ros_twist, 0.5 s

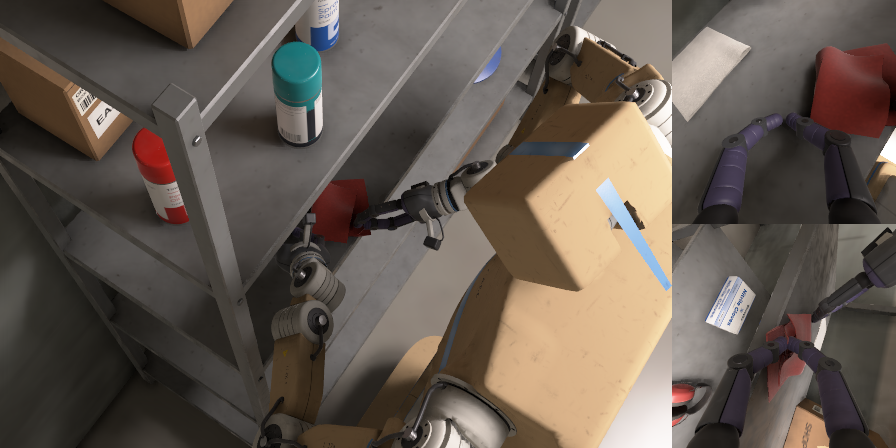R 364 -96 968, 66 56 -50, 39 32 87, 0, tips 0 -3 147, 0 8 149. L 461 -5 974, 57 -46 -68, -75 -63 -21, 3, tips 0 10 146, 0 -9 147. Camera 8 523 2578, 23 -34 -91, -83 -56 0

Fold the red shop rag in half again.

right_twist: {linear: {x: 0.000, y: 0.000, z: -0.002}, angular: {x: 0.00, y: 0.00, z: 0.00}}
right_gripper: {position: 0.000}
right_thumb: {thumb_x: 0.000, thumb_y: 0.000, thumb_z: 0.000}
right_index: {index_x: 0.000, index_y: 0.000, index_z: 0.000}
left_twist: {linear: {x: -0.007, y: -0.010, z: -0.008}, angular: {x: 0.02, y: 0.00, z: 0.00}}
left_gripper: {position: 0.004}
left_thumb: {thumb_x: 0.000, thumb_y: 0.000, thumb_z: 0.000}
left_index: {index_x: 0.000, index_y: 0.000, index_z: 0.000}
